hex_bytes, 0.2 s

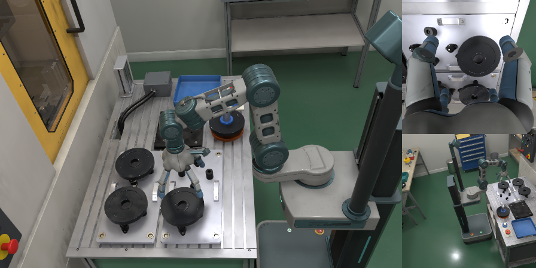R -160 1029 825, 1 100 0, -75 1 -67, 160, tips 0 -92 158, 92 0 158, 0 92 157, -92 0 158. Base. Camera 1203, -6 70 71, 100 9 0

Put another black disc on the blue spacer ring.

87A8F88FE8008008000008007D67E68238007E68008237F37D98007E6800800800
